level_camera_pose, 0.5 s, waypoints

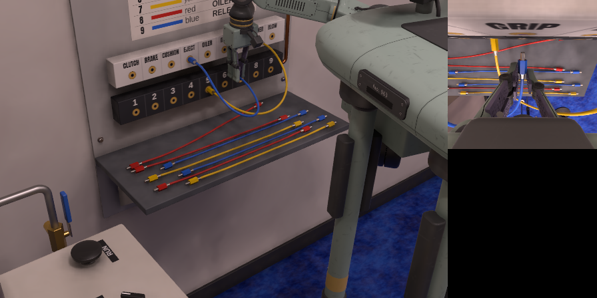R 35 652 1464, -6 100 8, 81 0 59, 14. Base. Camera 1637, 0 53 85, 100 1 0
R509663616494600508581500559014 B500500500

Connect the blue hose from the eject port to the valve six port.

R507675618494600508581500559000
